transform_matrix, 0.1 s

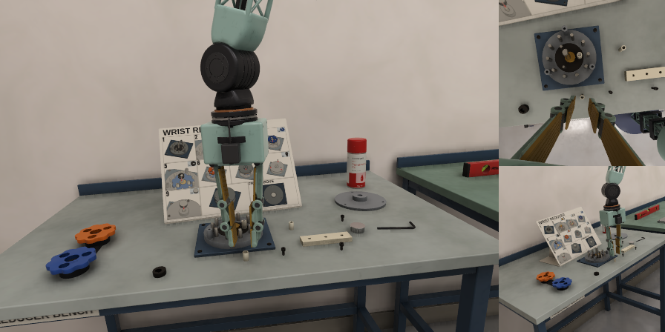R 527 -368 70, 0 0 -100, -97 26 0, 35. Base. Camera 548 222 367, -7 -97 -25, -99 9 -6
matrix: -0.257 -0.966 0.000 0.527 -0.966 0.257 0.002 -0.368 -0.002 0.000 -1.000 0.070; gripper: 0.035
base: 0.000 0.000 0.000

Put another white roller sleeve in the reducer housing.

matrix: -0.257 -0.966 0.001 0.526 -0.966 0.257 0.002 -0.371 -0.002 0.000 -1.000 0.066; gripper: 0.025
